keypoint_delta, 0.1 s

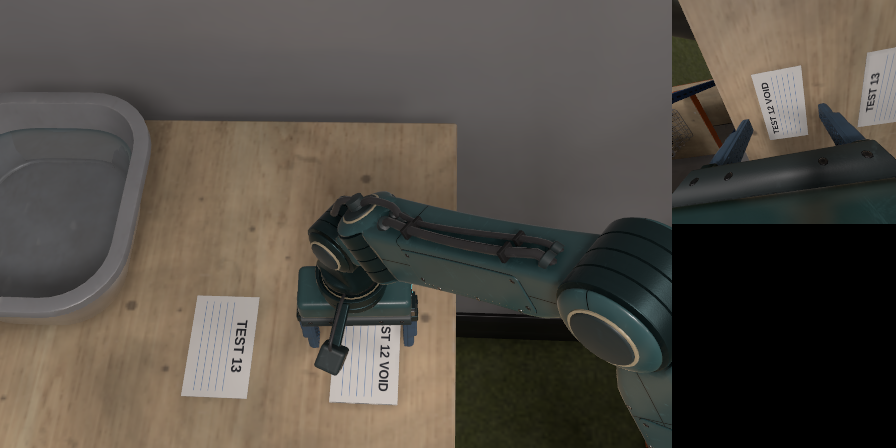R -45 917 405, 0 100 0, -100 0 2, 92. Camera 977, -7 86 51, 100 8 0

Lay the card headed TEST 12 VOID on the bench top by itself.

R499507500500500496500500505
